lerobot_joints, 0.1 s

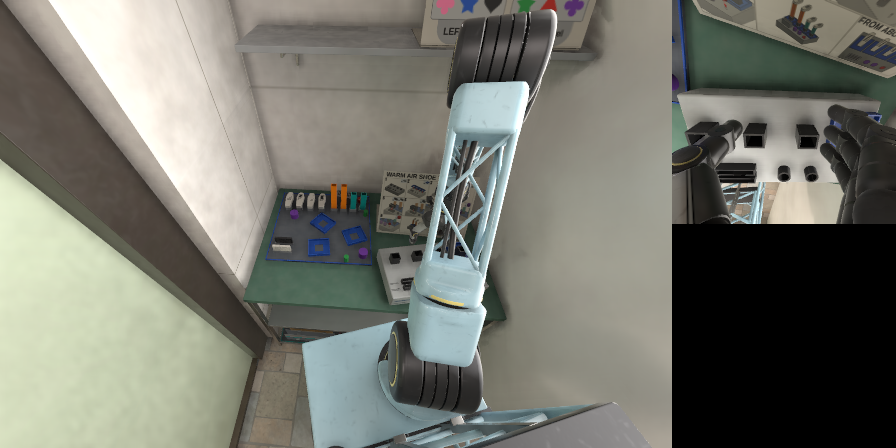R joints 21 36 -17 122 20 24 43, 502 -317 151, -1 -2 -100, -11 -99 2, 112, tips 0 -69 176, 30 66 178, 0 66 178, -30 66 178. Torso joints 605. Base. Camera 15 186 952, 62 -14 -77, -22 -98 0
{"j1.pos": 21.0, "j2.pos": 35.5, "j3.pos": -16.7, "j4.pos": 122.1, "j5.pos": 20.3, "j6.pos": 24.4, "j7.pos": 42.8, "grip.pos": 73, "thumb_x.pos": 0.0, "thumb_y.pos": -68.8, "thumb_z.pos": 175.8, "index_x.pos": 30.3, "index_y.pos": 66.0, "index_z.pos": 178.4, "middle_x.pos": 0.0, "middle_y.pos": 66.1, "middle_z.pos": 178.4, "ring_x.pos": -30.3, "ring_y.pos": 66.0, "ring_z.pos": 178.5, "t1.pos": 605.1, "forward.pos": 0.0, "left.pos": 0.0, "turn_left.pos": 0.0}

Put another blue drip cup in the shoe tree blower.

{"j1.pos": 13.2, "j2.pos": 35.1, "j3.pos": -17.1, "j4.pos": 124.0, "j5.pos": 21.7, "j6.pos": 23.2, "j7.pos": 49.1, "grip.pos": 73, "thumb_x.pos": 0.0, "thumb_y.pos": -68.8, "thumb_z.pos": 175.2, "index_x.pos": 30.3, "index_y.pos": 67.0, "index_z.pos": 178.3, "middle_x.pos": 0.0, "middle_y.pos": 66.5, "middle_z.pos": 178.4, "ring_x.pos": -30.3, "ring_y.pos": 66.4, "ring_z.pos": 178.4, "t1.pos": 605.2, "forward.pos": 0.0, "left.pos": 0.0, "turn_left.pos": 0.0}
